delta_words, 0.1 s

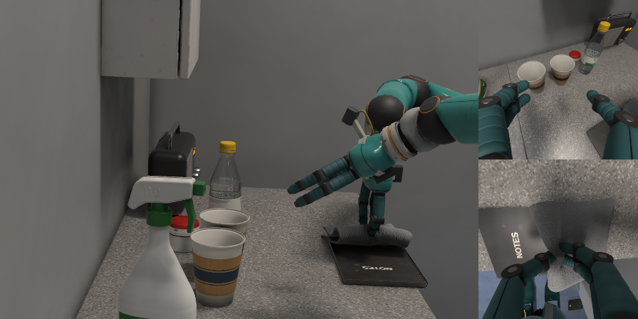R 284 438 1293, 0 100 10, -3 -10 99, 2, tips 0 -9 142, 12 10 144, -12 11 145. L 138 302 1085, -72 58 38, 47 0 88, 89, tips 0 54 146, 12 -52 147, -12 -52 147. Camera 503, 1 24 97, 100 -5 0

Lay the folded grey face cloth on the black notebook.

R left 2 down 1 near 32 tipaway 0 close 2t500523486i500481491m500478490 L right 0 open 1t500500500i500500500m500500500
